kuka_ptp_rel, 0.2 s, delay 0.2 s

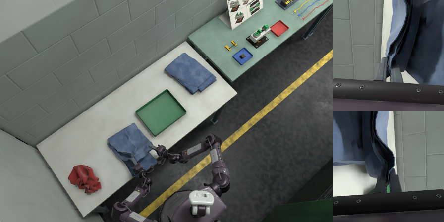R joints 68 37 -125 93 42 -37 -8, 608 -81 117, 91 31 -28, 29 2 96, 7. L joints 77 27 -136 94 44 -60 0, 606 85 121, 95 -9 -29, -29 1 -96, 7. Torso joints 792. Base. Camera 140 170 2206, 27 -24 -93, -63 -77 1

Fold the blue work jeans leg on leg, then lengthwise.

R: PTP_REL {A1 -2.78, A2 -0.67, A3 -0.56, A4 -0.63, A5 4.06, A6 0.37, A7 -2.80}
R: GRIP(5.2)
L: PTP_REL {A1 -3.87, A2 -0.51, A3 0.10, A4 -1.23, A5 6.45, A6 0.83, A7 -5.55}
L: GRIP(5.1)
